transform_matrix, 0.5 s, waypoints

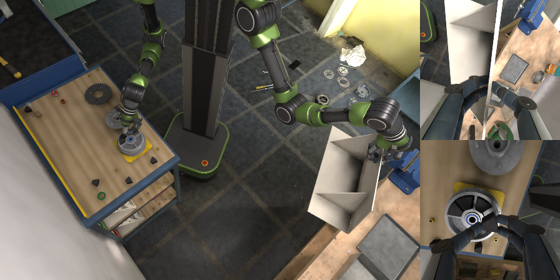R 392 -191 977, -3 0 -100, -98 21 3, 21, tips 0 -20 144, 12 18 146, -12 19 146. L 341 781 1344, 2 23 -97, 7 97 23, 0, tips 0 6 145, 12 -7 146, -12 -8 146. Base. Camera 904 297 2176, -44 -9 -89, -33 94 7
right matrix: -0.212 -0.977 -0.028 0.392 -0.977 0.212 0.000 -0.191 0.006 0.027 -1.000 0.977; gripper: 0.021; thumb: 0.000 -0.020 0.144; index: 0.012 0.018 0.146; middle: -0.012 0.019 0.146
left matrix: -0.997 0.072 0.016 0.341 0.074 0.971 0.225 0.781 0.000 0.226 -0.974 1.344; gripper: 0.000; thumb: 0.000 0.006 0.145; index: 0.012 -0.007 0.146; middle: -0.012 -0.008 0.146
base: 0.000 0.000 0.000

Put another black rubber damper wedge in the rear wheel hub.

right matrix: -0.206 -0.978 -0.027 0.392 -0.979 0.206 0.007 -0.190 -0.002 0.028 -1.000 0.973; gripper: 0.007; thumb: 0.000 -0.010 0.141; index: 0.012 0.010 0.144; middle: -0.012 0.010 0.144
left matrix: -0.997 0.072 0.016 0.341 0.074 0.971 0.225 0.781 0.000 0.226 -0.974 1.345; thumb: 0.000 -0.015 0.133; index: 0.012 0.014 0.134; middle: -0.012 0.012 0.136
